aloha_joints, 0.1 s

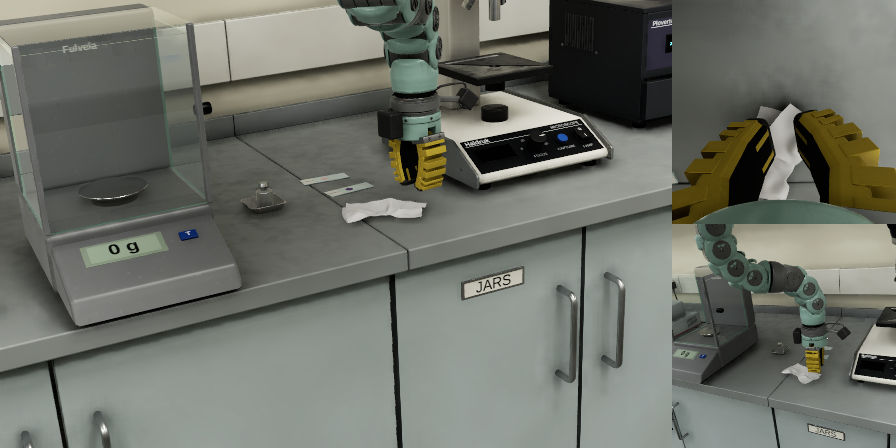R joints 43 -7 1 25 2 -26 -142, 343 -101 44, -2 1 -100, -99 -17 2, 17. Torso joints 939. Camera -857 555 496, 86 -37 -35, -42 -91 -6
[0.745, -0.126, 0.022, 0.436, 0.033, -0.462, -2.478, 0.19, 0.939]

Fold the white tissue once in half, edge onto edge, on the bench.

[0.729, -0.112, 0.016, 0.411, 0.023, -0.442, -2.470, 0.17, 0.939]
